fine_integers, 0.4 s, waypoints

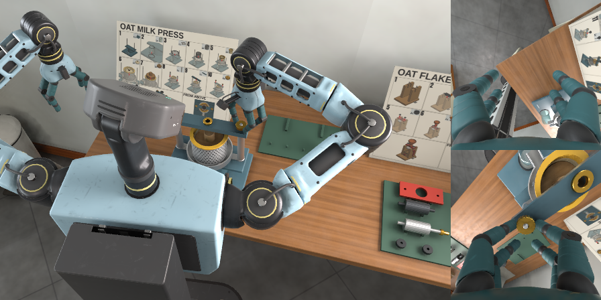R 379 -176 249, -2 0 -100, 71 70 -1, 25, tips 19 -20 131, 19 21 132, -19 17 131, -19 -17 131. L 402 329 270, 0 0 -100, 79 -61 0, 84, tips 18 50 131, 19 -50 131, -19 -50 131, -19 50 131. Base. Camera -347 -229 1083, 59 9 -80, 13 -99 -2
37910,-17640,24859,-12096,-28822,76,2523,1889,-2033,13140,1857,2110,13161,-1857,1709,13075,-1857,-1726,13089,40154,32857,27031,-28201,-13772,20,8350,1821,4966,13119,1857,-5005,13109,-1857,-4967,13145,-1857,4974,13135,0,0,0

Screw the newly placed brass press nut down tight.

36746,-17994,24859,-21706,-22472,16,692,1884,-184,12297,1857,-666,11847,-1857,-592,11890,-1857,627,11904,40203,32877,27019,-28168,-13754,113,8345,1813,4956,13119,1857,-5053,13099,-1857,-5056,13141,-1857,4996,13082,-21,-57,4
